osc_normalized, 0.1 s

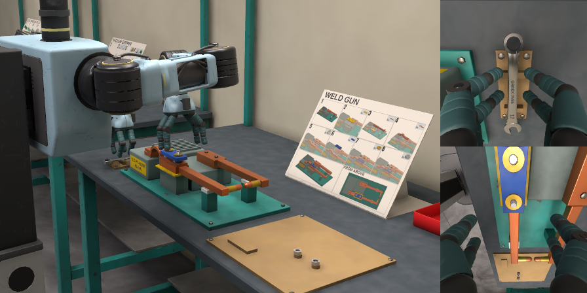R 427 52 154, -2 -17 -99, 99 -11 0, 98, tips 19 -57 131, 19 57 131, -19 58 132, -19 -58 131. L 449 427 40, 0 0 -100, 11 99 0, 27, tips 19 22 131, 19 -22 131, -19 -22 131, -19 22 131. Base. Camera -527 -1288 611, 61 75 -27, 78 -63 1

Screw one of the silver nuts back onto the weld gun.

[-0.012, -0.125, 0.020, 0.004, 0.004, -0.100, -0.41, 0.000, 0.027, 0.001, 0.000, -0.029, 0.001, 0.000, -0.024, 0.001, 0.000, 0.024, 0.001, 0.000, 0.000, 0.000, 0.000, 0.000, 0.000, 0.51, 0.000, 0.000, 0.000, 0.000, 0.000, 0.000, 0.000, 0.000, 0.000, 0.000, 0.000, 0.000, 0.000, 0.000, 0.000]
